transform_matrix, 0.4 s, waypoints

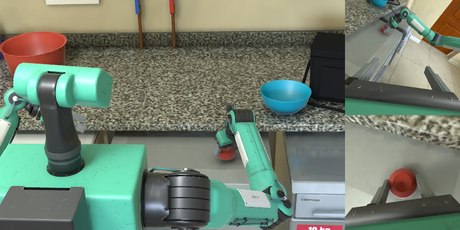R 790 -333 43, 48 24 -84, 47 -88 1, 62. L 567 109 273, 10 -89 -45, -94 -23 24, 110. Camera -921 -344 1119, 87 10 -48, 9 -100 -5
right matrix: 0.741 0.471 0.479 0.790 0.403 -0.882 0.243 -0.333 0.537 0.013 -0.843 0.043; gripper: 0.062
left matrix: 0.321 -0.942 0.097 0.567 -0.405 -0.229 -0.885 0.109 0.856 0.245 -0.455 0.273; gripper: 0.110

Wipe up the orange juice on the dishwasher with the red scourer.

right matrix: 0.746 0.464 0.477 0.799 0.401 -0.886 0.234 -0.395 0.531 0.017 -0.847 0.033; gripper: 0.052
left matrix: 0.320 -0.942 0.097 0.567 -0.405 -0.229 -0.885 0.109 0.857 0.244 -0.455 0.273
